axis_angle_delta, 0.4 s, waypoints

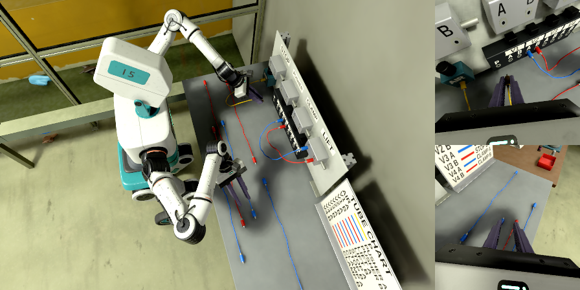R 364 -419 968, 25 -62 -74, -93 -37 0, 34. L 579 38 961, 60 -19 -77, -31 -95 0, 14. Base. Camera 226 -708 2109, 8 44 -90, 97 -24 -3

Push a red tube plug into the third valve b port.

right position: -1.7 -2.2 -4.4; rotation: 0.00 -0.01 -1.00 16.1
left position: 3.3 0.3 -2.0; rotation: -0.03 -0.14 0.99 16.1; gripper: 0.0
base: 0.0 0.0 0.0
